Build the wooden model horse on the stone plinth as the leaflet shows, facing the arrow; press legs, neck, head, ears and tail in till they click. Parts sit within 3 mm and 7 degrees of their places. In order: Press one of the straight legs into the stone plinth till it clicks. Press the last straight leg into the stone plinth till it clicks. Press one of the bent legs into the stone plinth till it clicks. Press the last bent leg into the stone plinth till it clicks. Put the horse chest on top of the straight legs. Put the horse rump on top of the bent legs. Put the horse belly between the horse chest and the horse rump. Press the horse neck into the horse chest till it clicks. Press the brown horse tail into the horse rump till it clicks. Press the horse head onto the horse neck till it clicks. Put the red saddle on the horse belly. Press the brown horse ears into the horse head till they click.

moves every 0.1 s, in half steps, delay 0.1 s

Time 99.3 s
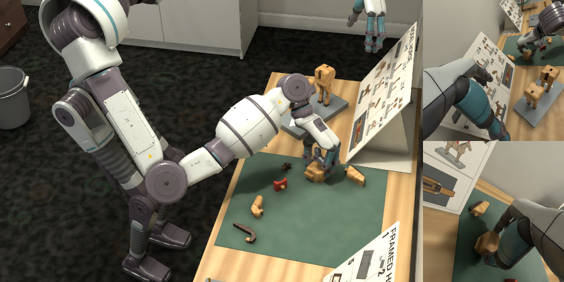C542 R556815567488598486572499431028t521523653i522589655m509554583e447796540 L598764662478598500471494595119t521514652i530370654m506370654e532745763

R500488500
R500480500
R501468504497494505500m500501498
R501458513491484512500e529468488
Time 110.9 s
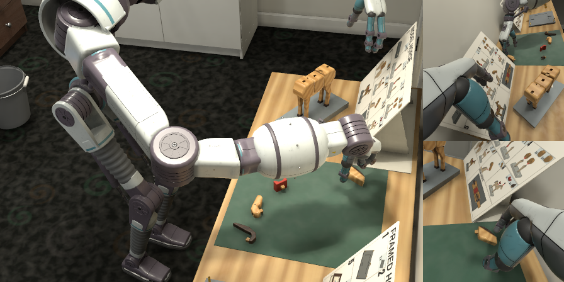C542 R582810560484598515579504561041t521515654i521600655m509554593e462749513 L599764662478598500471494595119t521514652i530370654m506370654e532745763

R508520530510508500500e502516509
hold
hold
hold
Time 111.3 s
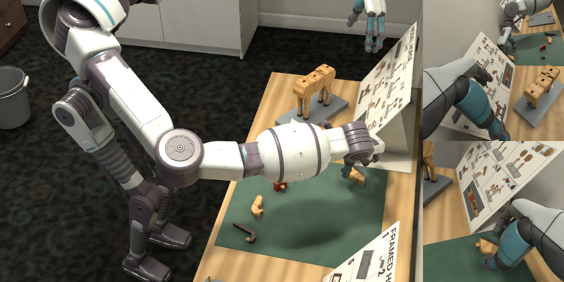C542 R583812564485597520581501558041t521515654i521600655m509554593e462750514 L598764662478598500471494595119t521514652i530370654m506370654e532745763

hold
hold
R500508500t500503500i500496500
R500516500t500505500i500495500
R500524502
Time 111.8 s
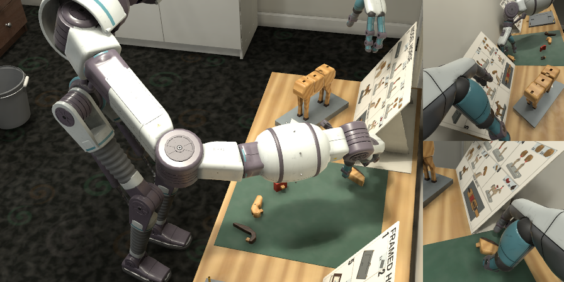C542 R583814564485597520581501558038t521518654i521597655m509554593e462751514 L598764662478598500471494595119t521514652i530370654m506370654e532745763

R502522500i501497500
R500522500t501508499i501492499m500500498
R500520500t500499500i500499500m499500500
R500518500t500499500i499502500m500500501
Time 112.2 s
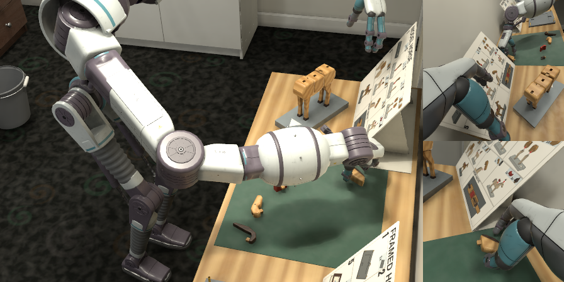C542 R583819565485597520581501558029t521524653i522591654m509554592e462754515 L598764662478598500471494595119t521514652i530370654m506370654e532745763

R500512500
Ri500502500
R500502500
hold
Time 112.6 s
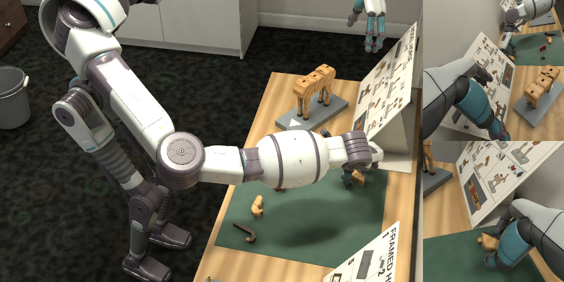C542 R583820564485597520581501558034t521521653i522595655m509554593e462755516 L598764662478598500471494595119t521514652i530370654m506370654e532745763

hold
Rt500504500i500497500
Rt500506500i500495500
hold
Rt500505500i500495500
Rt500504500i500495500
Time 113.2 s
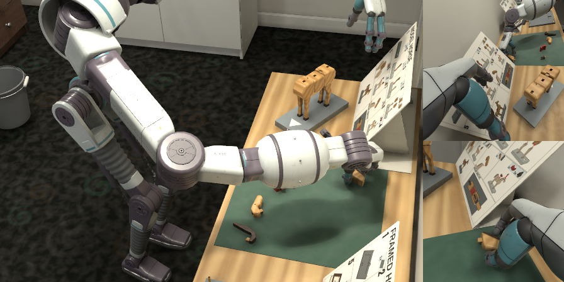C542 R583820565485597520581501558025t521527653i522590655m509554593e462755516 L598764662478598500471494595119t521514652i530370654m506370654e532745763

Rt500504500i500495500
Rt500504500i501495500
Rt500505500i501495500
Rt500505500i501495500
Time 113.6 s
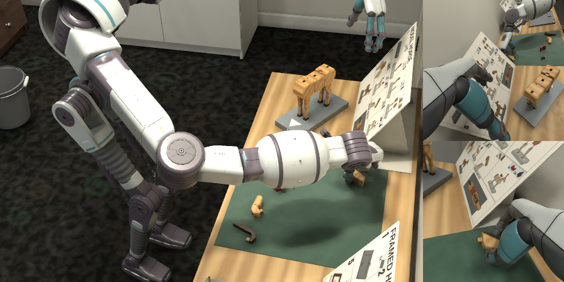C542 R583820564485597520581501558018t521531654i523585655m509554593e462755516 L598764662478598500471494595119t521514652i530370654m506370654e532745763

Rt500504499i500496499m500500499
Rt501513497i502487497m500500497
Rt502521494i503479494m500499496
Rt501517496i502483496m500500496
Rt501509498i501490498m500500496
Rm500500496
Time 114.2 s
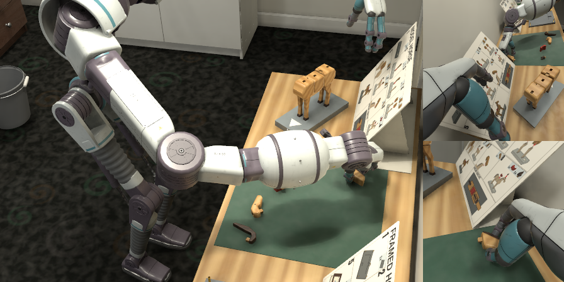C542 R583820565485597520581501558017t521532653i523584655m509554587e462755516 L598764662478598500471494595119t521514652i530370654m506370654e532745763

Rm500500496
Rm500500496
R500498500
R500494500m500500496
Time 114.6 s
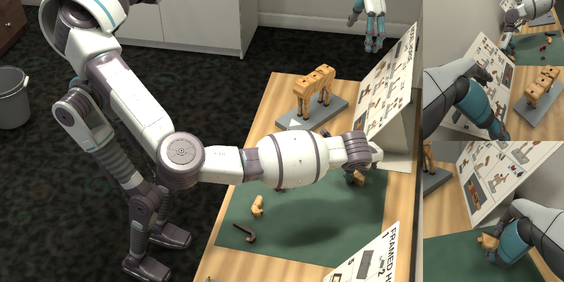C542 R583820564485597520581501558017t521532653i523584655m509554583e462755516 L598764662478598500471494595119t521514652i530370654m506370654e532745763

R500488500
R500480500
R498466491497504497500m500501498
R495448474487512493500e477460464
